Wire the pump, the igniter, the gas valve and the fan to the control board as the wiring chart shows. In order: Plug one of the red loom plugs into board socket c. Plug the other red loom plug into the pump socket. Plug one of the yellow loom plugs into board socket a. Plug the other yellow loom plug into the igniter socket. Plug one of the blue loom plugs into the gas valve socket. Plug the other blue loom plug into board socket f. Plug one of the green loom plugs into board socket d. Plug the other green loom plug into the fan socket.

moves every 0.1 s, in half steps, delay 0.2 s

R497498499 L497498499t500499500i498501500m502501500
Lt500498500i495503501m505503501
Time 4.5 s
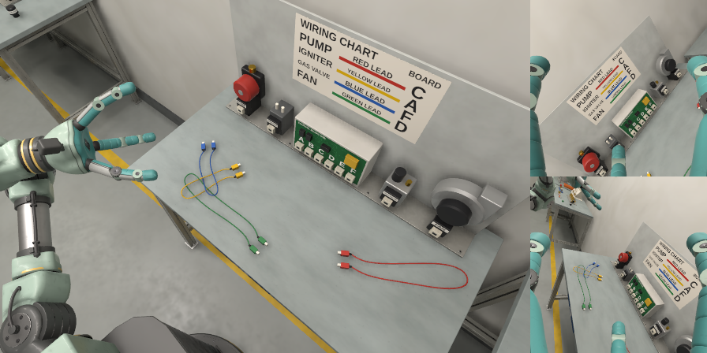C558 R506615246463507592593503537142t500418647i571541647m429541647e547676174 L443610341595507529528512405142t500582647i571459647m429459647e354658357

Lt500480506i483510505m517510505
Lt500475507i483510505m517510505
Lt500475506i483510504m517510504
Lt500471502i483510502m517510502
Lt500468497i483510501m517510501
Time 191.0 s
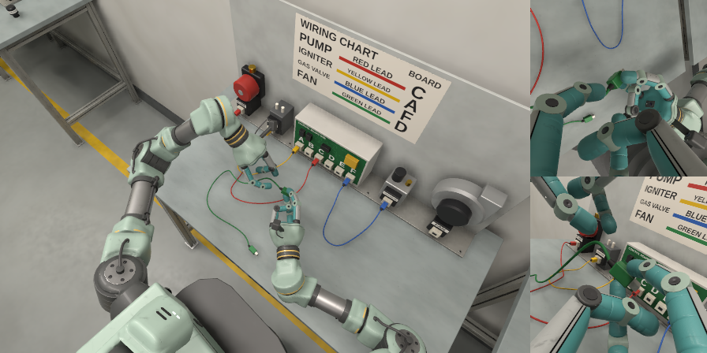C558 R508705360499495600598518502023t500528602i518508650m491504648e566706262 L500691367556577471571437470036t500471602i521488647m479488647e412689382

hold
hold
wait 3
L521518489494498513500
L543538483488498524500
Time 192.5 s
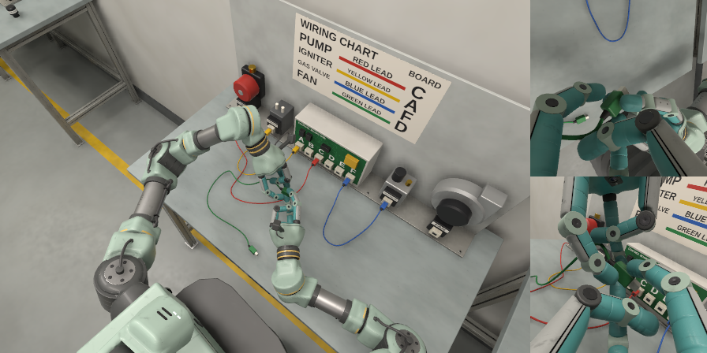C558 R508705360499495600598518502023t500528603i518508650m491504648e566707262 L509701363546582466579445474036t500471602i521488647m479488647e423691382

hold
hold
hold
hold
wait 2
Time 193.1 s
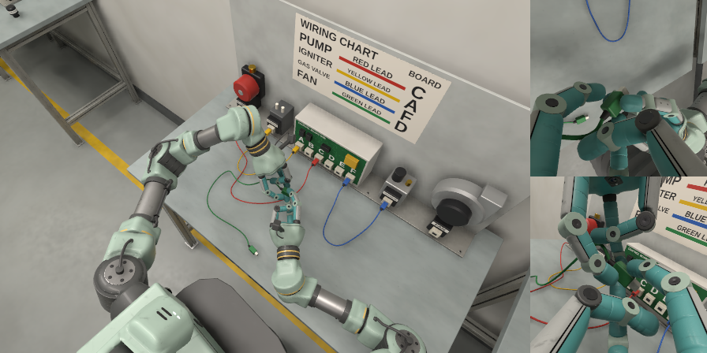C558 R508705360499495600598518502023t500528602i518508650m491504648e566707262 L509701363546582466579445474036t500471602i521488647m479488647e423691382

hold
hold
Li493504501m507504501
Li487507496m512506497
Li487507495m512507496
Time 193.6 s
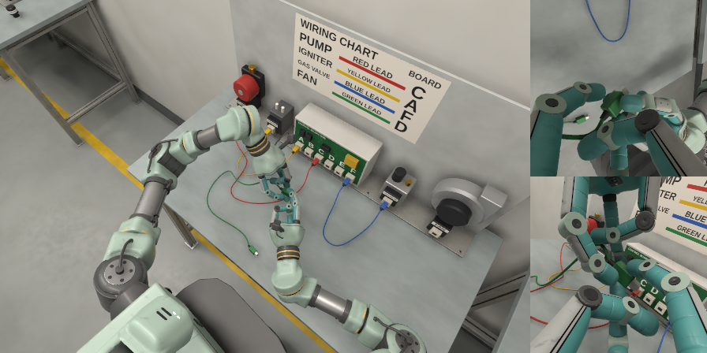C558 R508705360499495600598518502023t500528603i518508650m491504648e566707262 L509701363546582466579445474036t500471602i521488647m479488647e423691382

Li486508493m514508494
Li485507492m515507492
Li484506491m515506491
Lm514505492
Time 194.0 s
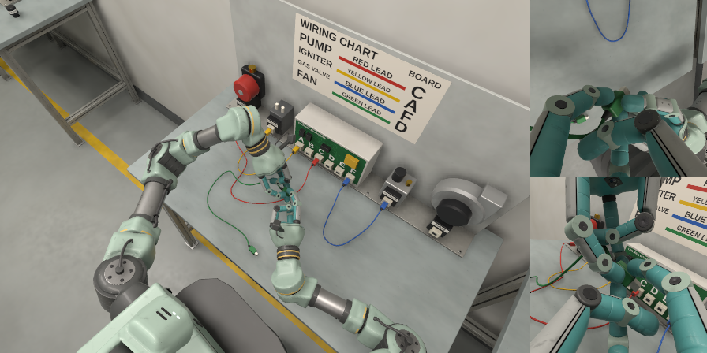C558 R508704360499495600598518502023t500528603i519509650m492505648e566706262 L509701363546582466580445474023t500471602i513495645m486495646e423691382

Lm514504492
Li485503492m514503493
Lt500501499
hold
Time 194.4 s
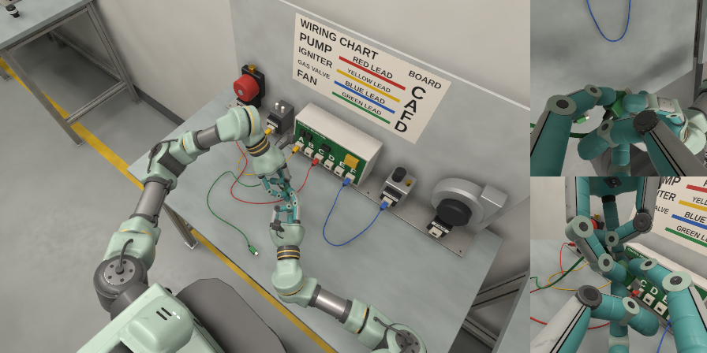C558 R508704360499495600598518502023t500528602i520509650m492505647e566706262 L509701363546582466580445474022t500471602i513496645m486495645e423691382

hold
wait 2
Ri499500500m493504500
Ri499500500
hold
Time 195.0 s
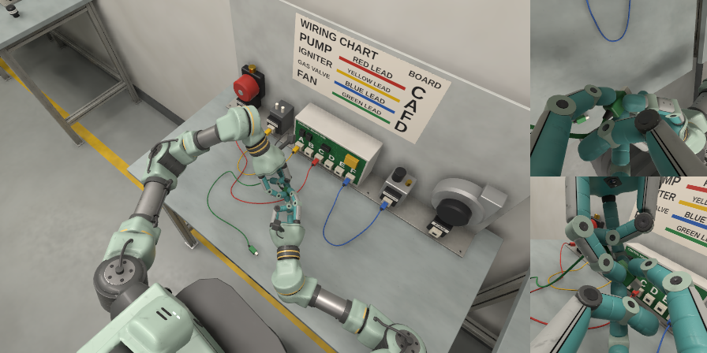C558 R508704360499495600598518502023t500528603i520509650m492505647e566706262 L509701363546582466579445474022t500472601i513495645m486495645e423691382

Rm493504499
Ri496498499m491505501
Ri494498498m493504501
Ri493497497m496502501
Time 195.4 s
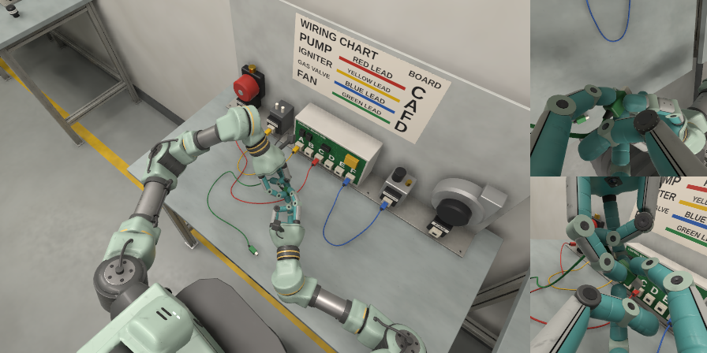C558 R508705359499495600598518502030t500528603i522509651m485509647e566707262 L509701363546582466579445474021t500473601i513496645m486495645e423691382

Ri491497497
Ri491497497
Ri490497497
hold
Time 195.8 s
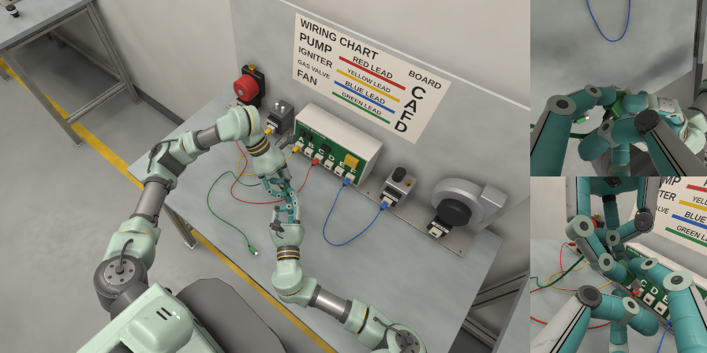C558 R508704359499495600598518502033t500528603i520509650m480512648e566707262 L509701363546582466579445474022t500472601i513495645m486495645e423691382

Ri492498498
Ri493498498
Ri495499499
Ri496499499
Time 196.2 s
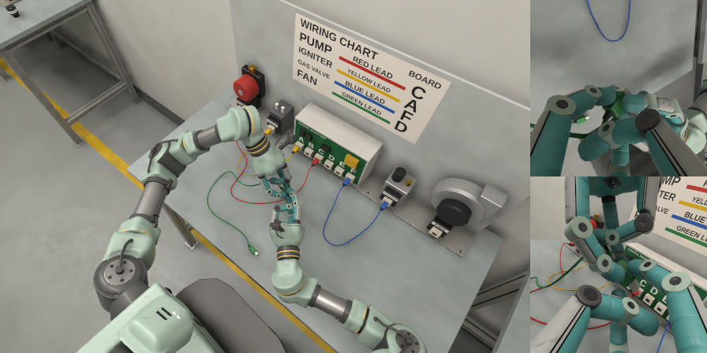C558 R508704360499494600598518502032t500528603i518508650m480512648e566706262 L509701363546582466579445474022t500472601i513495645m486495645e423691382

Ri497499499
Ri497499499
Ri498499499
Ri497499498
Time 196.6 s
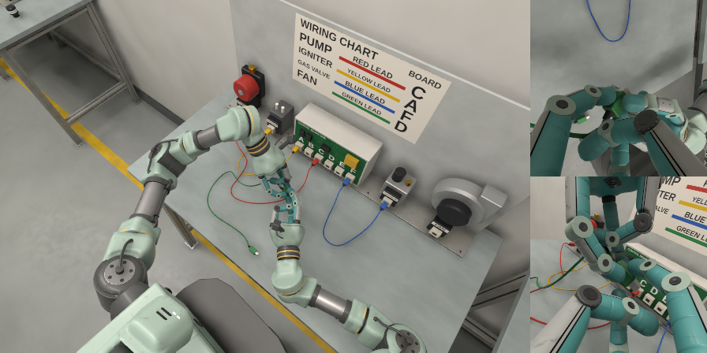C558 R508704359499495600598518502033t500528602i519509650m480512648e566706262 L509701363546582466579445474022t500472601i513495645m486495645e423691382

hold
Ri496499498
Ri495499498
R501498491i494499499
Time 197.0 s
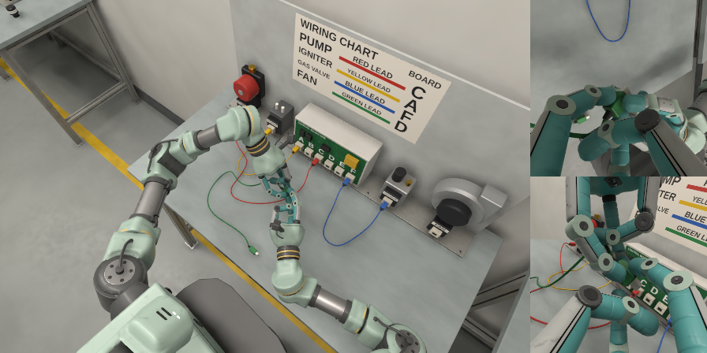C558 R508705360499495600598518502033t500528603i521509650m480512648e566707262 L509701363546582466579445474022t500472601i513495645m486495645e423691382

R512504454i493499499
R527510413i493498500 L502500499502498499500
R554518377499500503500i492498500 L515514520504490498500
R578520363499502507500i496499500 L529532540505478496500
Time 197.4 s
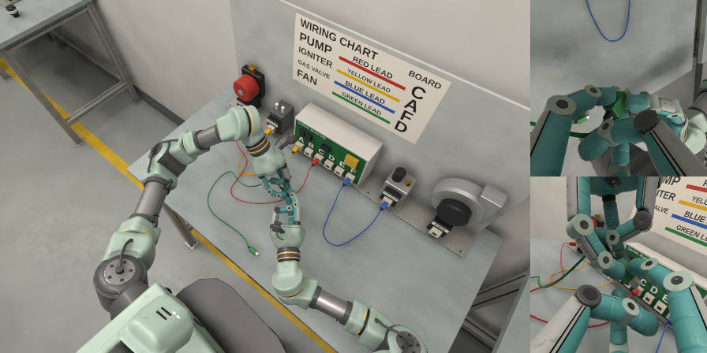C558 R509705355499495600598518502032t500528603i518509650m480512648e568707258 L509701363546582466579445474021t500472601i513496645m486495645e423691382

R605522375490510523500i503502499 L549556556508456493500
R625524400482518542500i507504499m499500499 L561576560512434487500
R639524427473524561500 L566586557515418483500
R645524448469528573500i506504499 L566592555516410481500
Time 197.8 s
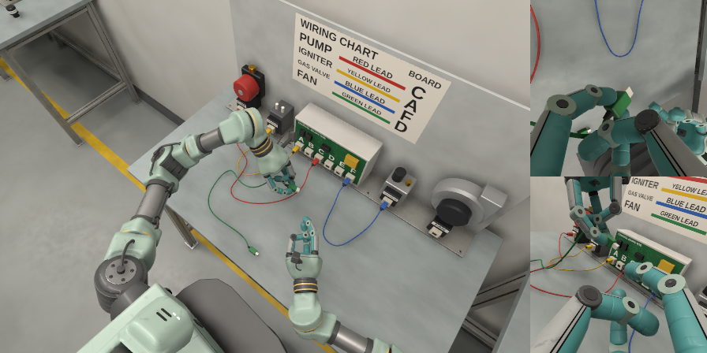C558 R521709338501498600597524499030t500528603i515508649m480512648e575708241 L514706370551582475581444483021t500472601i513496644m486496645e424694381

R642526466467532578500i503502498 L561590555518408480500e525598460
R636526479465532579500 L559588554517406478500e537600453
R629526489465534579500 L554588558519406477500e551600445
R620524492463532580500 L553590561517406478500e563598438
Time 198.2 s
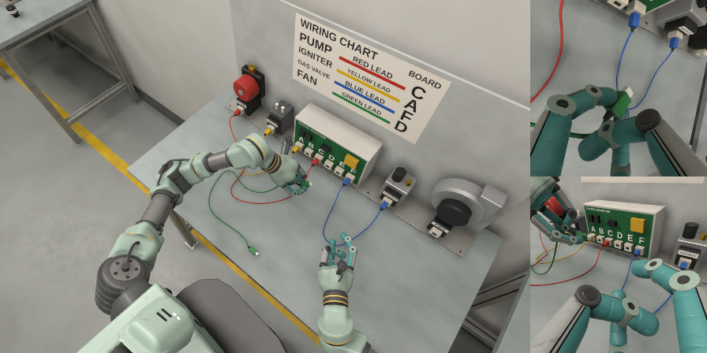C558 R543714330513517598580556480035t500528603i521512647m479512647e581703221 L524721380562578508576437515021t500472601i513496644m486496645e425707377

R609522497463534580500 L554590569518410480500
R599518499463532580500 L557588576517418482500
R585516498465532579500 L556572574514440486500
R576512495466532576500 L550554564510462492500
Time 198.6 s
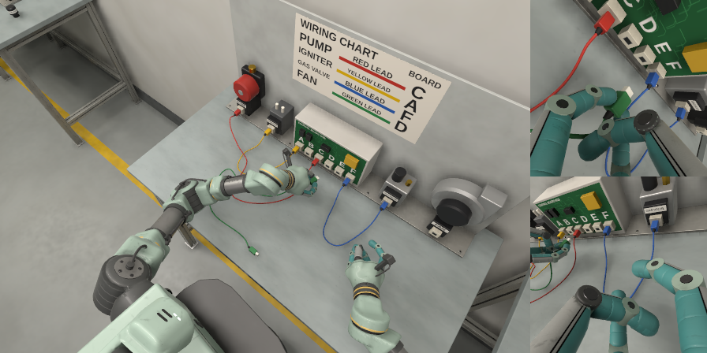C558 R562719329517542589546577455036t500528602i521512647m479512647e584692215 L533735391557569544555428542021t500472601i513496644m486496645e433722368

R557506492471528566500 L533530543
R539502491476522553500 L518512523
R519498492484514535500
hold
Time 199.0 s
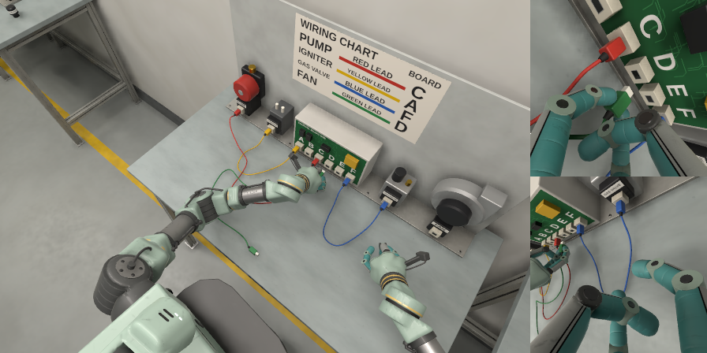C558 R574722328510562578506578437035t500528603i522512647m479512647e586681214 L540743401549564559542423549021t500472601i513496644m486496645e443727362

hold
hold
hold
hold
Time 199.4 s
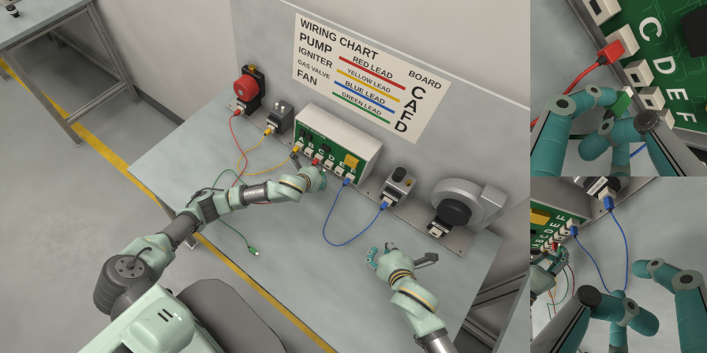C558 R576722327506567574494574433036t500528602i522512647m479512647e586677215 L540744402549564559541423549021t500472601i513496644m486496645e444727362

hold
hold
L496496500
R496498500 L494498502
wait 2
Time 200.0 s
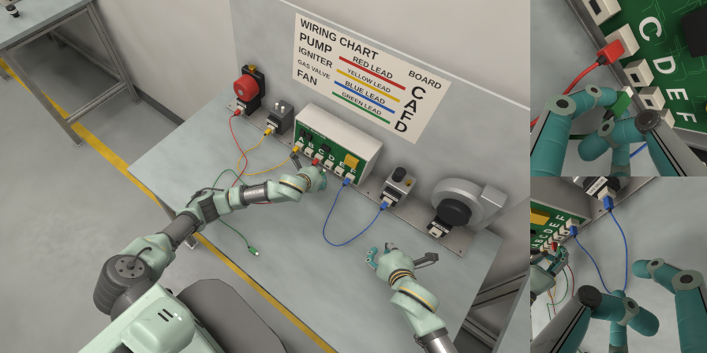C558 R576722327506567574494574433036t500528603i522512647m479512647e586677215 L541744402549564559541423549021t500472601i513496644m486496645e444727362

hold
L497496499
hold
hold
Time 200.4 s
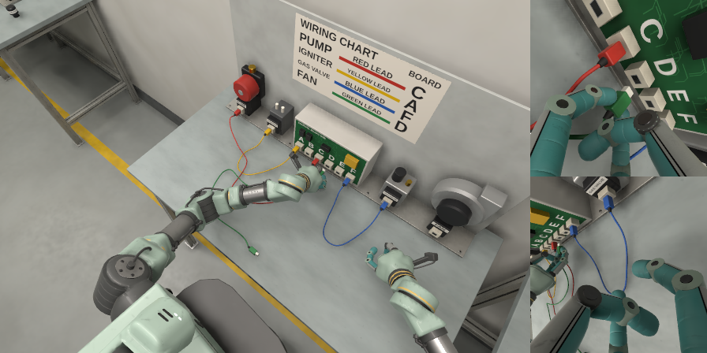C558 R575722327506567574494574433036t500528603i522512647m479512647e586677215 L540744402549564559541423549021t500472601i513496644m486496645e444727362

hold
hold
hold
hold
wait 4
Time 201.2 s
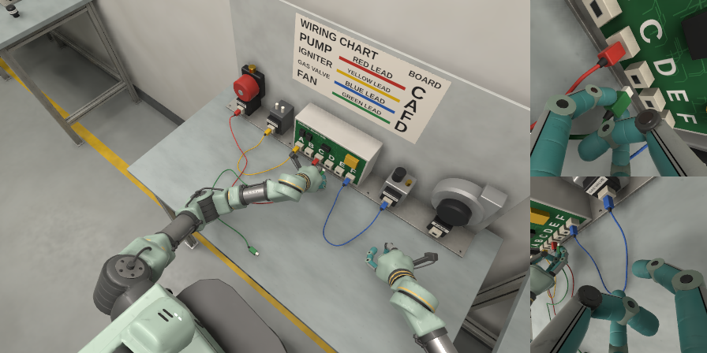C558 R575722327506567574494574433035t500528603i522512647m479512647e586677215 L540744402549564559541423549021t500472601i513496644m486496645e444726362

hold
hold
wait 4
L503498507494502500500
L509498516490504502500
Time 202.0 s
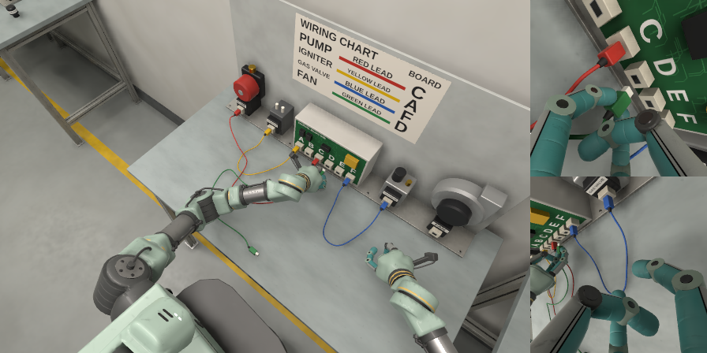C558 R575722327506567574494574433036t500528603i522512647m479512647e586677215 L540744402549564559541423549021t500472601i513496644m486496645e444726362

L512496519490504502500
L511496517
L509496511
L506498510
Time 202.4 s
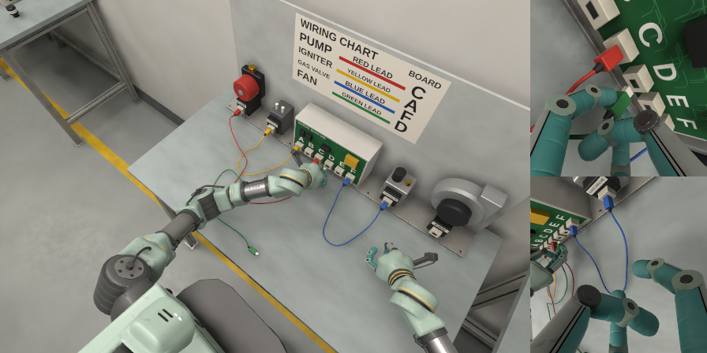C558 R575722327506567574494574433035t500528603i522512647m479512647e586677215 L542744405549567555543426551021t500472601i513496644m486496645e445724364

L506498509
L506496510
L508496510
L506496510
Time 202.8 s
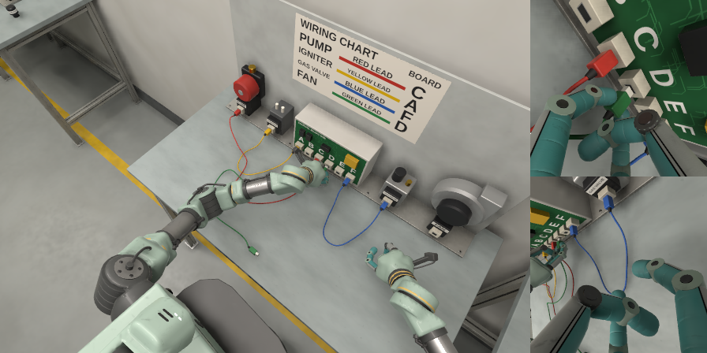C558 R575722327506567574494574433036t500528602i522512647m479512647e586677215 L543744406549567555543426552021t500472601i513496644m486496645e447723364

hold
R498498501 L502496506
hold
hold
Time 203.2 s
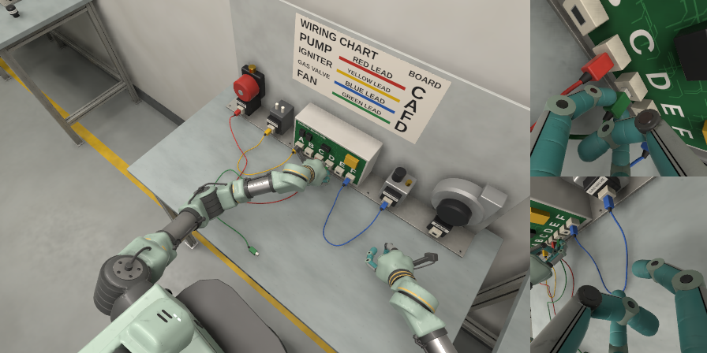C558 R575722327506567574494574433035t500528603i522512647m479512647e586677215 L544744407549567555543426552021t500472601i512496644m486495645e448722364

hold
hold
Lt500500499i504497499m496497499
Li507496499m493496499
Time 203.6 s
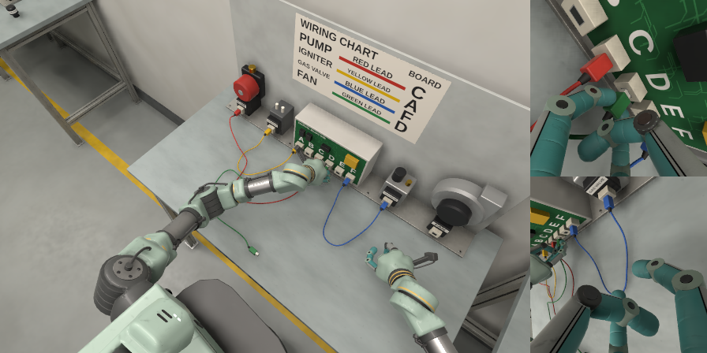C558 R575722327506567574494574433036t500528602i522512647m479512647e586677215 L544744407549567555543426552022t500472601i512495644m486495645e448722364

Lt500500501
L498498501i508496499m492496499
Li507496502m497498501
Lt500500502i508496503m500500501
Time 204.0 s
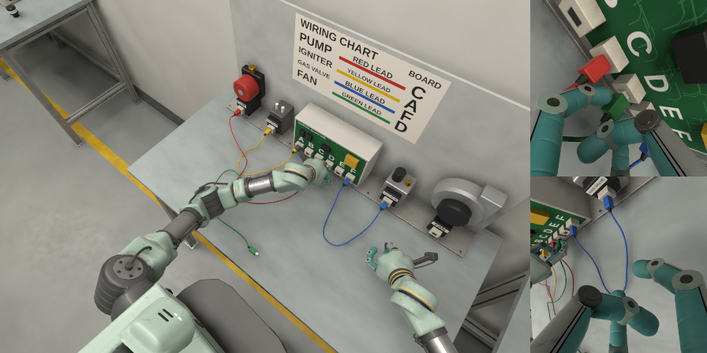C558 R576723328506567574494574433035t500528603i522512647m479512647e586677215 L545744408550567555543426552030t500472600i517492643m480492644e448722364

Li504498504
Li501501503m502501501
Li498504502
Li496506501m501500500
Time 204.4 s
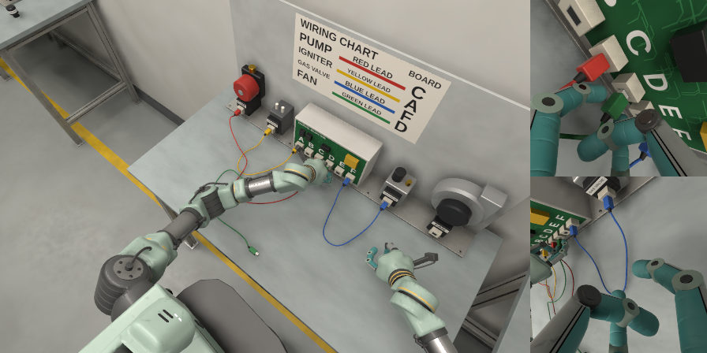C558 R576722327506567574494574433036t500528603i522512647m479512647e586677215 L545744407549567555543426552034t500471601i520489645m479491645e448722364

Li494508499
Li495507497
Li498502496
Li501496500m501499501
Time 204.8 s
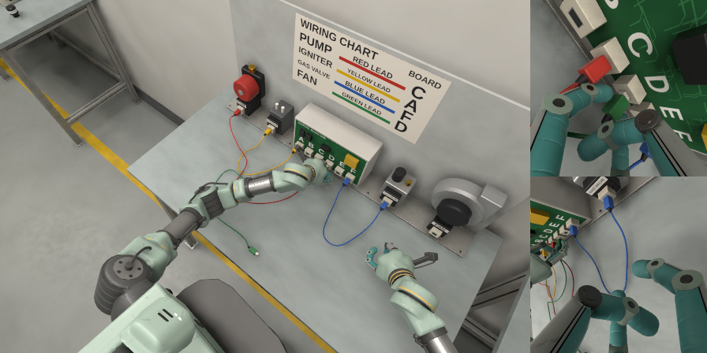C558 R575722328506567574494574433036t500528603i522512647m479512647e586677215 L545744408549567555543426552029t500472601i516495646m480491645e448722364

Li503494502m502499501
L497496497i502495503
L488496487i501497502
L480494478
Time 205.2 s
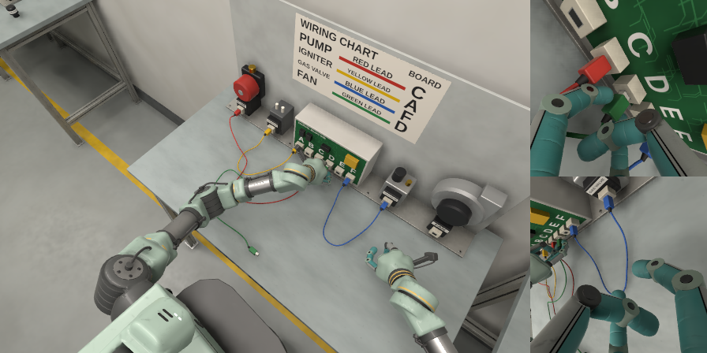C558 R575722328506567574494574433035t500528603i522512647m479512647e586677215 L545744408549567555543426552030t500471601i516492645m481490646e448722364

L477494475
L479494476
L487496484m500499501
hold
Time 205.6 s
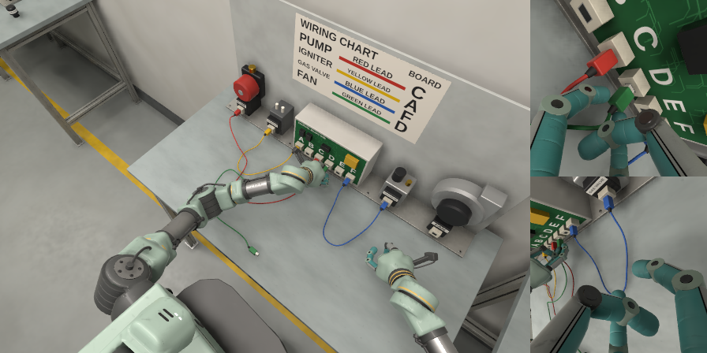C558 R575723328506567574494574433036t500528603i522512647m479512647e586677215 L542744405550567555543426552030t500472602i517491646m482490646e446723364

hold
hold
hold
Li493504500m508505500
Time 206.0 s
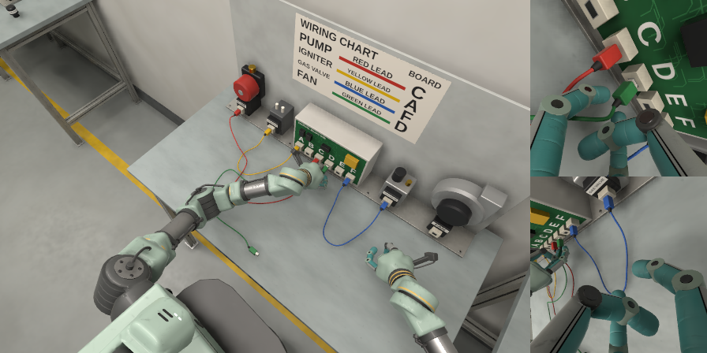C558 R575722328506567574494574433035t500528603i522512647m479512647e586677215 L541744404549567555543426552030t500472602i517491646m481489647e445724364

Li487507495m512507495
Li487507494m513508494
Li486508492m514508493
Li487507491m513507493
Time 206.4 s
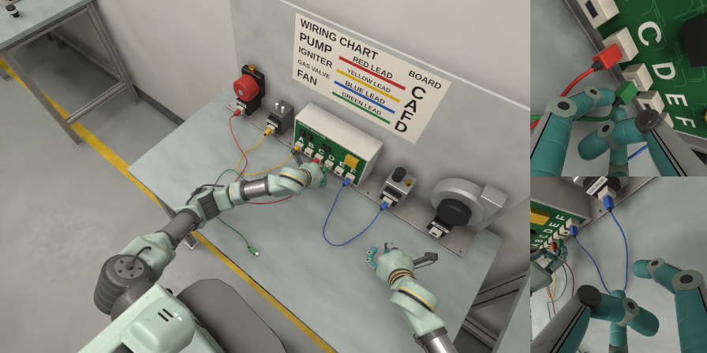C558 R575722328506567574494574433036t500528602i522512647m479512647e586677215 L541744404549567555543426552019t500472602i509495645m489494645e445724364

Li485506491m513505493
Li485504491
Lt500500499
Lm512502493
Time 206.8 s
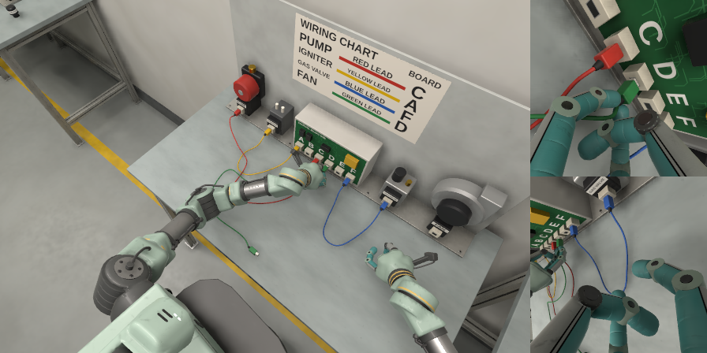C558 R575722328506567574494574433036t500528603i522512647m479512647e586677215 L541744403549567555543426552015t500472602i508499643m491498644e445724364

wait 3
L503494503
L505494507
L512492513
L516492517
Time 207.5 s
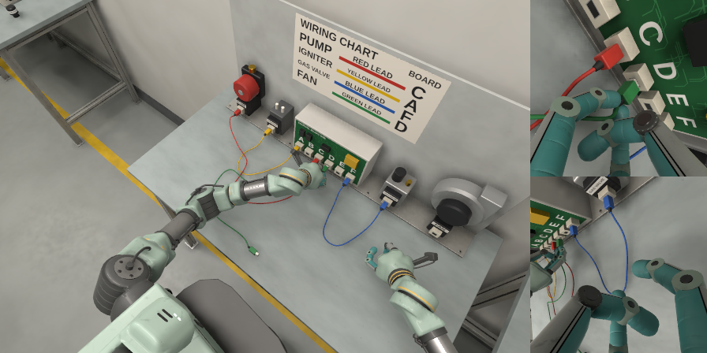C558 R575722327506567574494574433036t500528603i522512647m479512647e586677215 L541744404549567555543426552015t500472601i508498643m490497644e445724364

L517492521
L520492522t500500499
L516494519i486507491m513506493
Lt500500501i486508491m513506493
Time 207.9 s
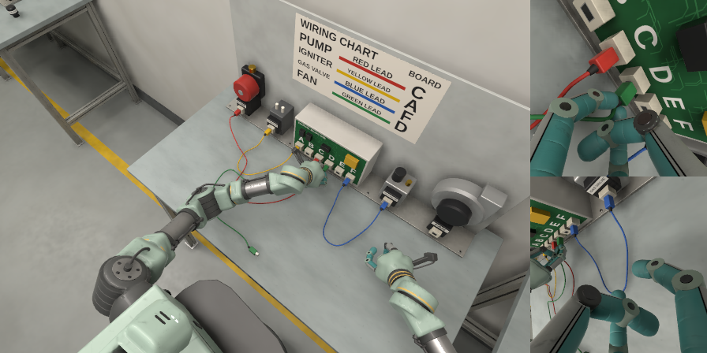C558 R575722327506567574494574433036t500528602i522512647m479512647e586677215 L542743405549568555543426552017t500472601i508495644m490494644e446723364

L503498507
L497502499t500500502
L493506494
L491504493
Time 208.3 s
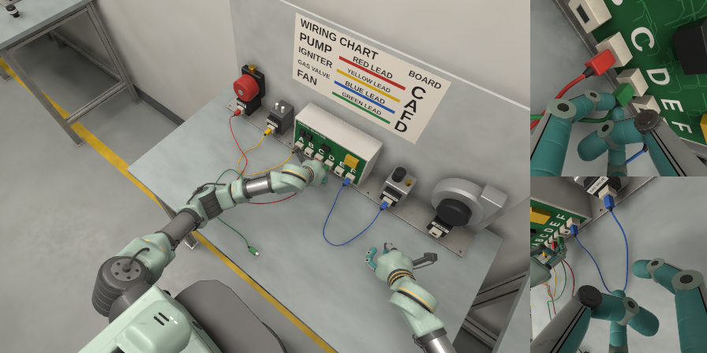C558 R575722327506567574494574433036t500528603i522512647m479512647e586677216 L543743405549568555544427552019t500472602i508492644m490491645e447722364

L493502492
hold
Lt500501498
Li486503492m513501494
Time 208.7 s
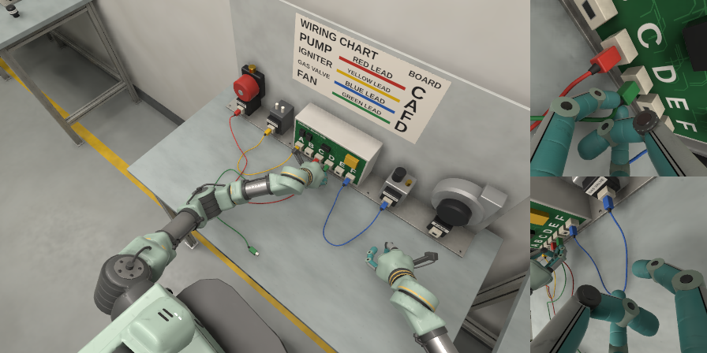C558 R576723328506567574494574433035t500528603i522512647m479512647e586677215 L542744405549567555543426552015t500472602i508498643m490497644e445724364

Lt500500499
hold
Lt500499501i504497500m495497499
Lt500500501i507496499m493496499
Lt500500501
Lt500501499i507496499m493496499
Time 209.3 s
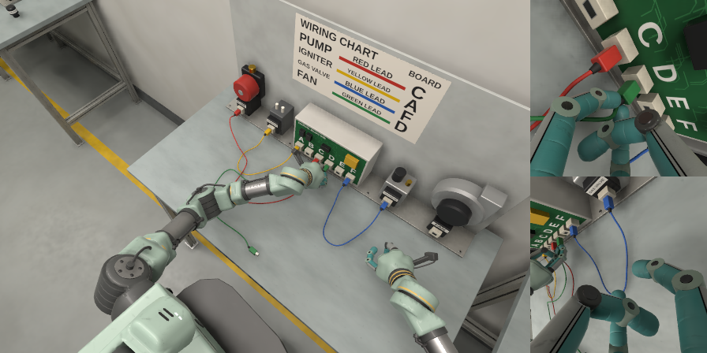C558 R576722328506567574494574433036t500528603i522512647m479512647e586677215 L542744404549567555543426552017t500472601i509498643m489497643e445724364

Lt500501498i510493503m491493502
Li509493504m494494503
Lt500500499i506495504m496496504
hold
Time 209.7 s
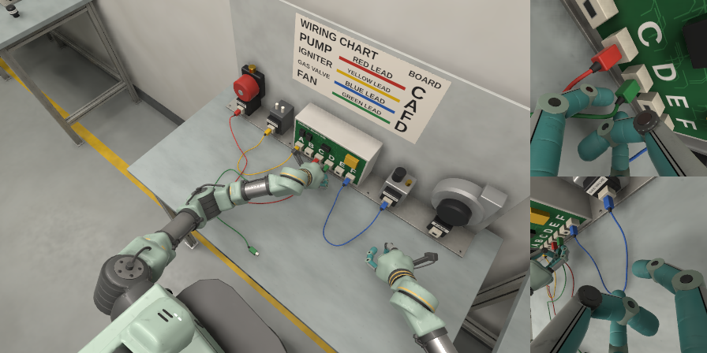C558 R575722327506567574494574433036t500528603i522512647m479512647e586677215 L542744404550567555543426552030t500473600i518492643m480491643e445724364

Li500499501m501500501
L497496499t500500501i499499501m501500501
Lt500499502
Lt500499502
hold
Lt500500501
hold
L493494494
R498492494 L475484471
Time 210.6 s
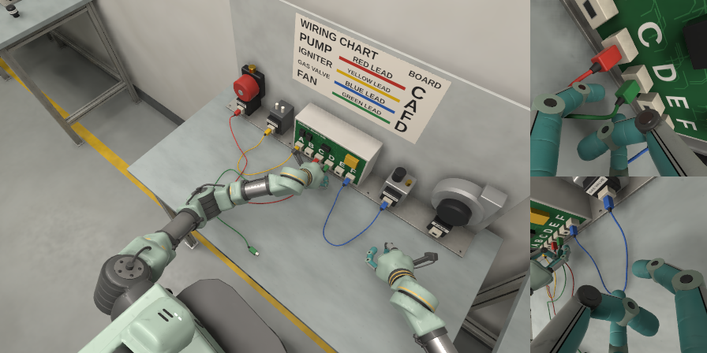C558 R575722328506567574494574433036t500528602i522512647m479512647e586677215 L542744404549567555543426552036t500471602i521487647m478488647e445724364

R500488489 L451470444497498499500e475522493
R504482483 L430454418482490499500
R504478479 L416444405464480502500
R507472474503500501500 L418444410444468505500
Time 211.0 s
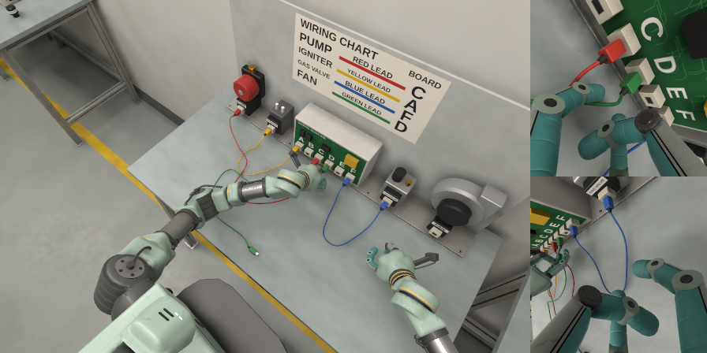C558 R576722327506567574494574433035t500528603i522512647m479512647e586676215 L538742400549567555543426552036t500472603i521488647m478488647e443725364

R508470471 L429450421434460512500e539466510
R511466468 L444458430432454519500e533416543
R510464466501498502500 L451466432435448526500e519366572
R509462464 L448476424447440534500e513336579
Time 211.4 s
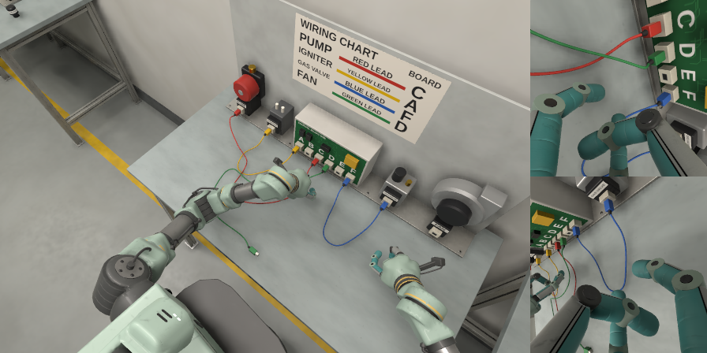C558 R577717322506566575494575434036t500528603i522512647m479512647e586674209 L525734384538584538532449580036t500472603i521487647m478488647e444724364

R508462462 L441486412460432540500
R509462464503498501500 L434496395481426542500
R509464464 L433502383498422544500
R511466468 L432510374515420542500
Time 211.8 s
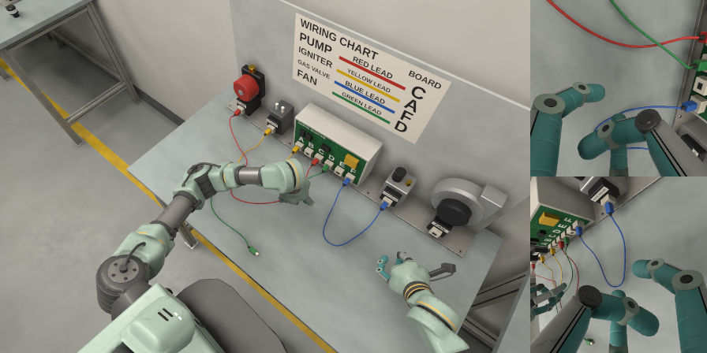C558 R579713318505566575494575434036t500528603i522512647m479512647e585672204 L519732373516595525514472595036t500472603i521487647m478488647e446705373

R511468468 L431514373528418538500
R510470472 L431518373539418532500e625368441
R509472475503498501500 L433520376545418527500e635390417
R509474479 L436522384551420520500e636414399
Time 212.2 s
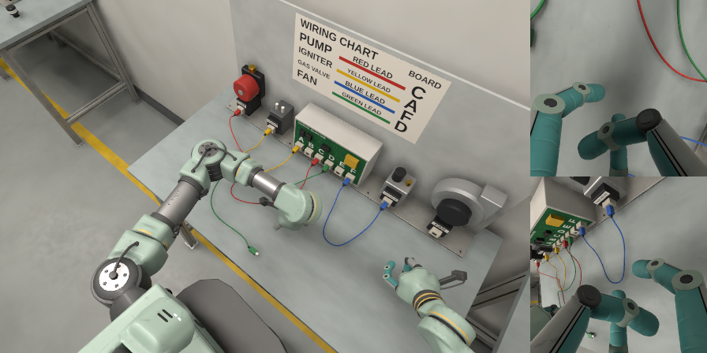C558 R581708313504565575494576435035t500528603i522512647m479512647e585670198 L508734354484593532481466592036t500472603i521487647m478488647e456680375

R508478484 L440524390552424516500e630438389
R510480487 L446526405546436512500
R510486492 L455528421535452507500
R507490497 L468522448523468504500
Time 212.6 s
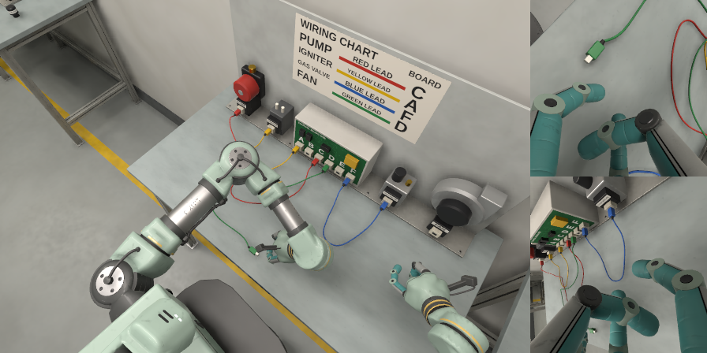C558 R583704309503565576494576436036t500528602i522512647m479512647e583668194 L497738334456579544451438562036t500472602i521487647m478488647e481663357

L480514471
R498494501
hold
R496496500
